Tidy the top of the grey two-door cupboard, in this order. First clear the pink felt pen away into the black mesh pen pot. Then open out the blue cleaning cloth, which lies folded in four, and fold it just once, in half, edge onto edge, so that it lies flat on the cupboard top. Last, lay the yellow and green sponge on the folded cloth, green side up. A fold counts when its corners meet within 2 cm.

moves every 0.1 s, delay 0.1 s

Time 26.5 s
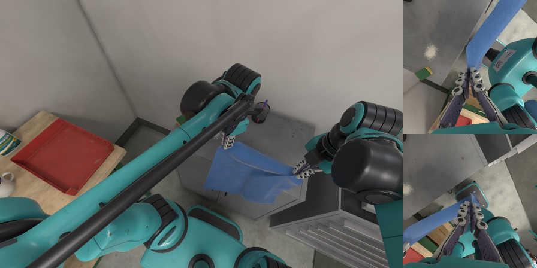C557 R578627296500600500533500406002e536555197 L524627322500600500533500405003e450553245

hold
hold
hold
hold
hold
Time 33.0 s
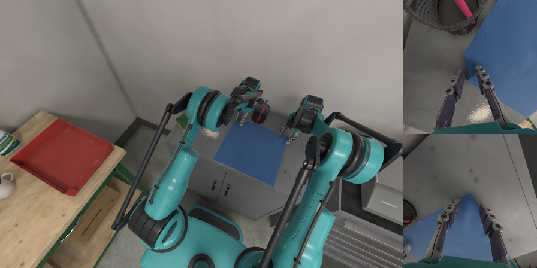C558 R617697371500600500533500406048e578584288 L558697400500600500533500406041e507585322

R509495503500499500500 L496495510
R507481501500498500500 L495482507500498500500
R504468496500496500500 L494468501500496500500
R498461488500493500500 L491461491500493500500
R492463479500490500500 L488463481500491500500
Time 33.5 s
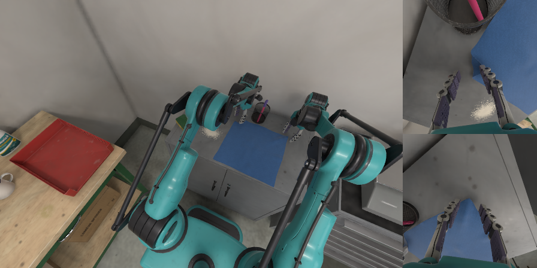C558 R620694372500600500535500406048e579584287 L557693403500600500535500406048e505585323

R484473468500487500500 L484473468500487500500
R477482459500484500500 L480482457500483500500
R471489451500481500500 L477489448500481500500
R468491447500480500497 L475491444500480500497
R467493446500479500500 L474493442500480500500
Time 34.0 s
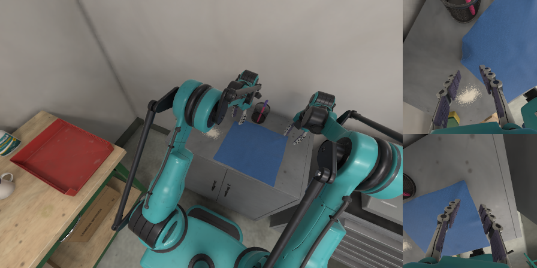C558 R614684360500600500551500414048e574571277 L551683391500600500551500414048e500572313

R467493446499479500500 L474494442500479500500
R467494446499479500500 L474494442500479500500
R466494445499480500500 L474494442499479500500
R466494445499480500500 L474494441499480500500
R467494445500480500500 L474494441499480500500
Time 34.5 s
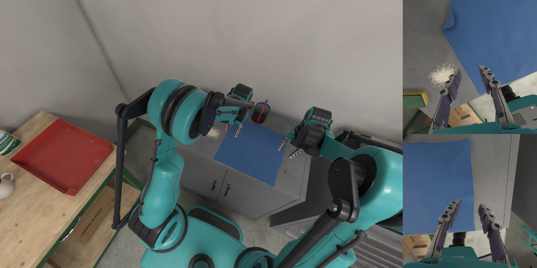C557 R602681339500600501574500432045e566560263 L541681369500600501574500432045e492560298

R467494445500479500500 L475494441499480500500
R469494448499480500500 L476494445499481500500
R477495462499486500500 L482495459499486500500
R487497478499492501500
hold
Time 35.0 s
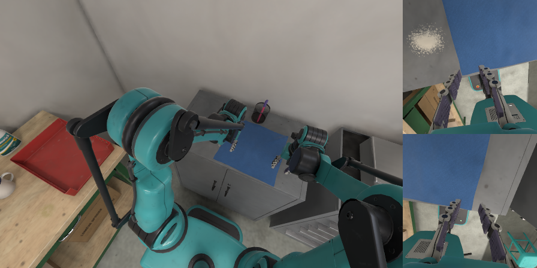C557 R589680319501600501589500454045e558553248 L531679347500600501589500454045e484553285

hold
L500499499
hold
hold
R499498499
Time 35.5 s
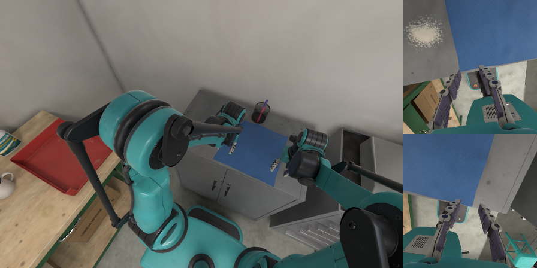C557 R588680317500600500590500457045e557552246 L530679345500600500590500456045e482552283

hold
L500499499
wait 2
R493517496500499500500 L497517495501499500500
R487535494500498500500 L495536493501498500500
R483547492 L494549491500497500500
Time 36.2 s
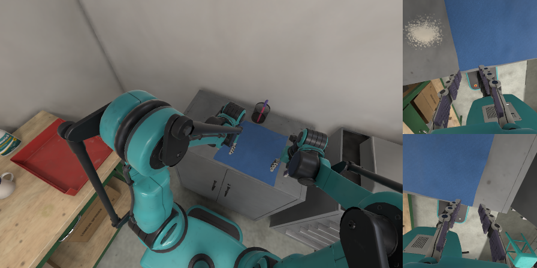C557 R588680317500600500590500457045e558552247 L530679345500600500590500456045e483553284

R483548492500498500500 L495550492500497500500
R487536494500498500500 L496537494
R492523496 L497523495
R496513497 L498512497
R497508498 L500508498
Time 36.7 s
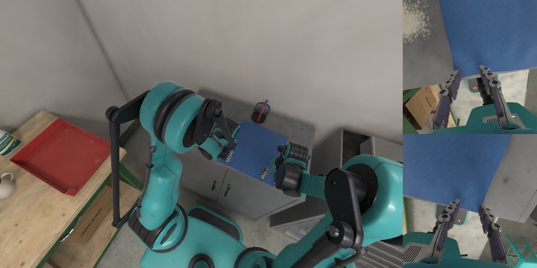C558 R582697314500600500591500459045e562558260 L529697342500600501591500459045e492558295

R494505502 L504504497
R490502505 L510502494
R486500506 L513500492500500500497
R485499506500500500497 L514500492500500500508
R490499504500500500496
